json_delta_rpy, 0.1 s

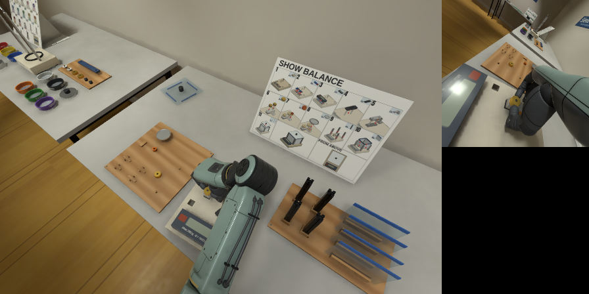R 479 335 52, -2 6 -100, -22 97 6, 10, tips 22 35 129, 23 75 131, 8 53 89, -13 48 80. Base. Camera 347 68 661, 34 50 -79, 80 -60 -3

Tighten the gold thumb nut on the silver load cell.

{"arm": {"grip": 0.00, "thumb": {"thumb_x": 1.1, "thumb_y": 8.4, "thumb_z": -3.0}, "index": {"index_x": 2.1, "index_y": -7.7, "index_z": -3.7}, "middle": {"middle_x": 0.0, "middle_y": 0.0, "middle_z": -3.0}, "ring": {"ring_x": 0.0, "ring_y": -0.3, "ring_z": -2.7}}}
